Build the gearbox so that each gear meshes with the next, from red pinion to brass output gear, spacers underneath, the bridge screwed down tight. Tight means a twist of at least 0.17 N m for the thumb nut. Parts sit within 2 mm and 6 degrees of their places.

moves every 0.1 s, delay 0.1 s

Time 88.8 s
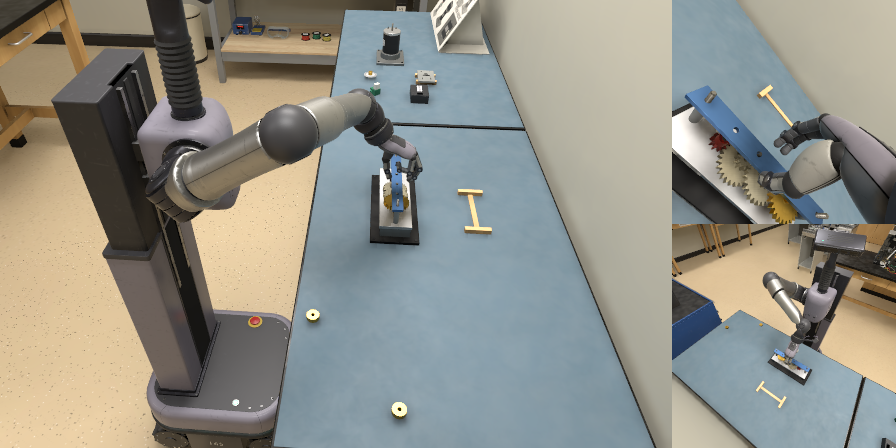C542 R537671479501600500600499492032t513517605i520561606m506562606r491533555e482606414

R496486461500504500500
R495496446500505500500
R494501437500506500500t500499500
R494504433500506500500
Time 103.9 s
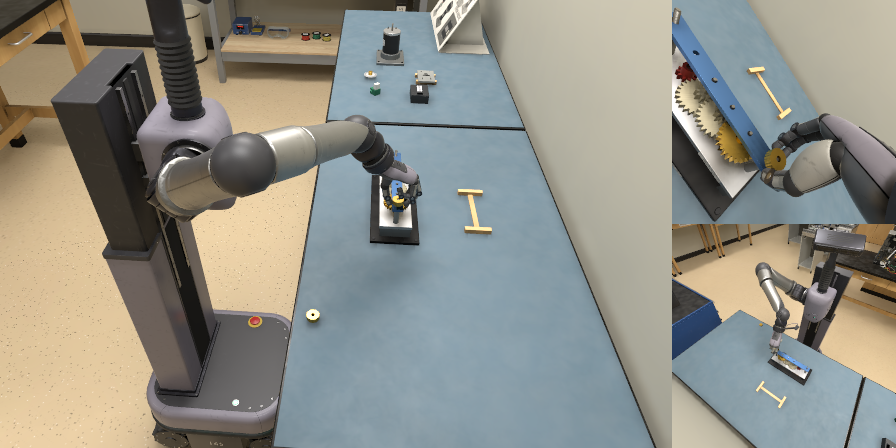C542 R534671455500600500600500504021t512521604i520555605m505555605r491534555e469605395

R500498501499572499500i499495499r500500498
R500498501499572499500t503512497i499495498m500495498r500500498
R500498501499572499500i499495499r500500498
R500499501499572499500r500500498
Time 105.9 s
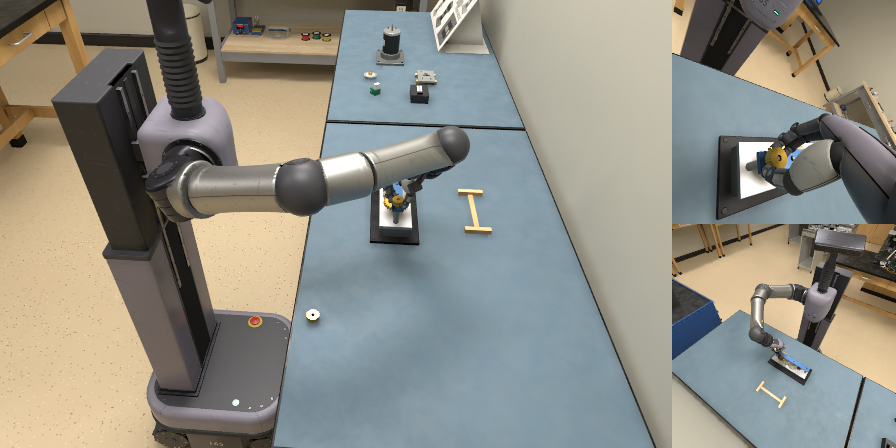C542 R534672455500600498443502582018t513524604i520555605m506554604r491536547e487624401

hold
Rt501510497
hold
hold
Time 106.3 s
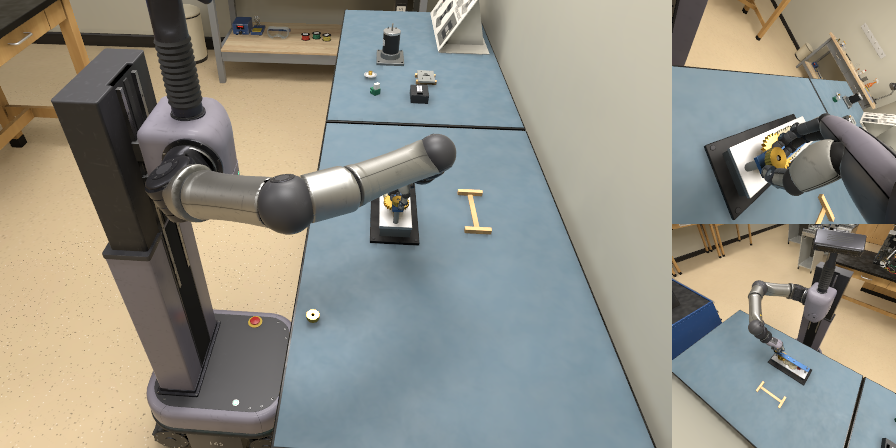C542 R534672455500600500469500595018t514524604i520555605m506554604r491536547e482625394

Rt500507498i500496499m500497499
R499499501500496500500t500502500i500499500m500499500
R499499501499477500500t500499500i500501500m500501500
R499499501499455500500t500498500i499503500m500502500
R499500502499438500500t500497500i500503500m500503500
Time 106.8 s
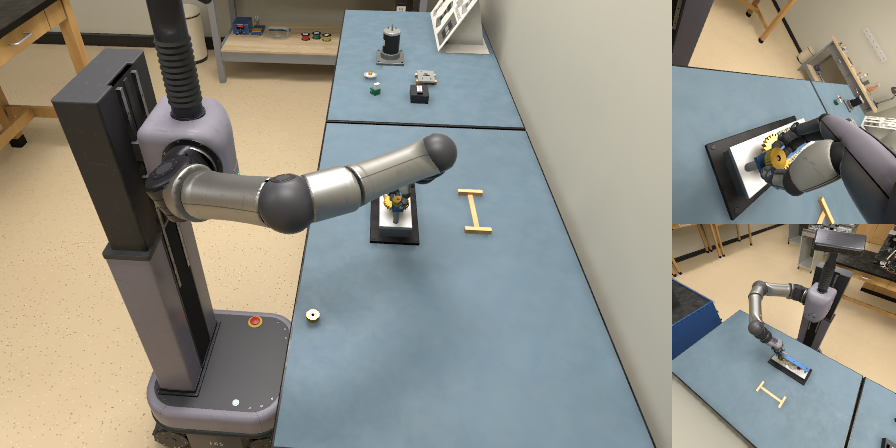C542 R534671455500600500462500593020t513522604i520556605m506555605r491536547e483625396

R499500502500432500500t500496500i500503500m500503500
R499499502500434501500t500498500
R499499502500439501500t500498500i500502500m500502500r500499502e514497551
R498499502499440501500m500502500r500498505e504478553
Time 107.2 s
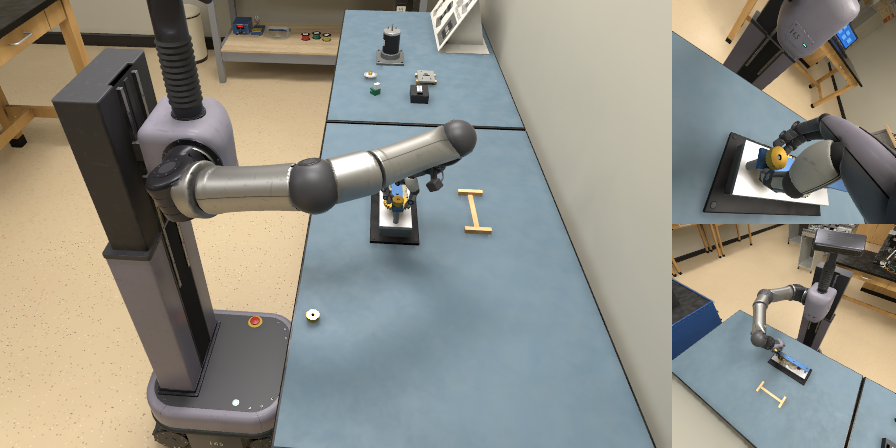C542 R535672455501600500410501543027t513519604i520559605m506559605r491536547e493628412

R499499501499437500500t499499500r500498505e495466553
R499497501499433500500r500499505e491466544
R499497500499430500500m500501500
R499498500499429500500r500500503e485470516
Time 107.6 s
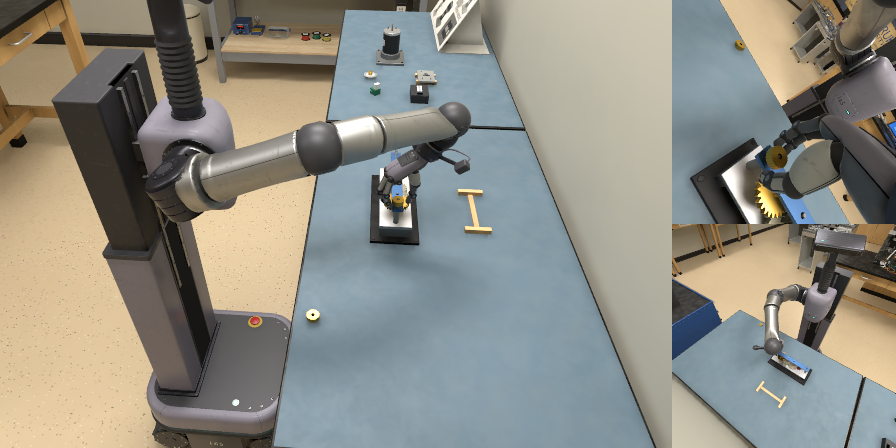C542 R535672455501600500402501482030t513518604i520561605m506560605r491534552e493620429

R499499500499428500500e480464510
R499499500499428501500e476461503
R499499500499428501500
R499499500499428501500
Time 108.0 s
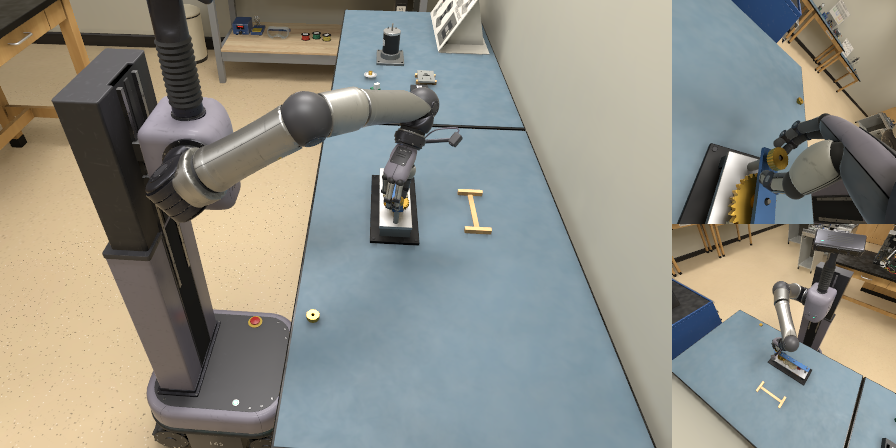C542 R535672455501600500456500410030t513518604i520561605m506561605r491534556e487609433

R499499500500428501500
R499499500500429500500
R498499501500429500500
R498499501500429500500
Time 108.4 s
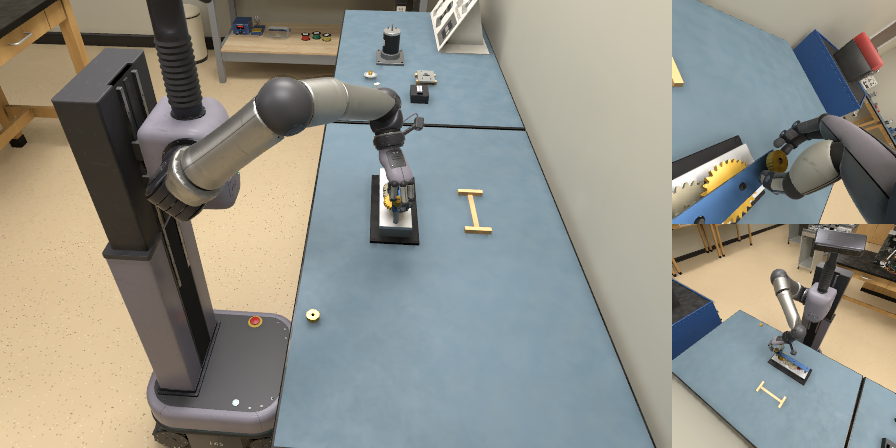C542 R535672455500600500538500407030t513518604i520561605m506561605r491534556e479600423

R498499501500428500500
R499499501500428500500
R499499501500428500500
R499499501500439499500t500504500i500495500m500495500
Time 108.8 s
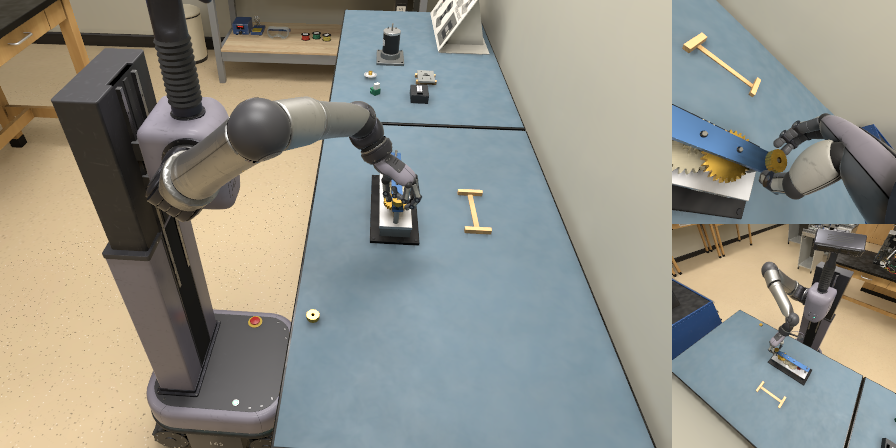C542 R534672455499600500594501466030t513518604i520561605m506561605r491534556e472601404

R500499501500461499500
Ri500494500m500495500
Rt500503500i500496500m500496500
R500500501500510500500t500501500i500499500m500499500
